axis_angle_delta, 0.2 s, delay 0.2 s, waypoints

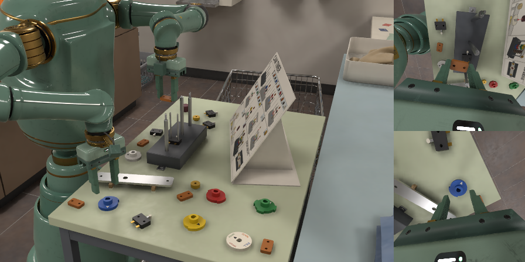R 336 -348 67, 0 0 -100, -44 -90 0, 48. L 379 -5 183, 0 0 -100, 98 -21 0, 39. Base. Camera 814 -1149 662, -26 86 -44, 96 29 0

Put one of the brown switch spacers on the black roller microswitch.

right position: 0.0 0.0 0.0
left position: 2.9 -2.8 -0.9; rotation: 0.01 -0.02 1.00 7.7; gripper: 2.9
base: 0.0 0.0 0.0
